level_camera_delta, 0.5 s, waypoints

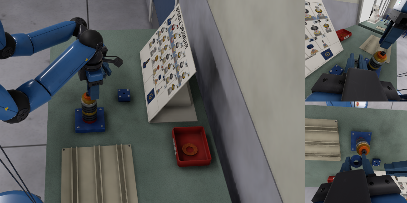R -136 1131 1140, 0 100 0, -35 0 94, 35. L -101 1156 1270, 54 34 -77, -82 0 -57, 14. Base. Camera 2175, 5 71 70, 100 -6 0

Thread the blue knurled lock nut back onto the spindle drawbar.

R485502517500472500490 L500500500500500500486 B500500500
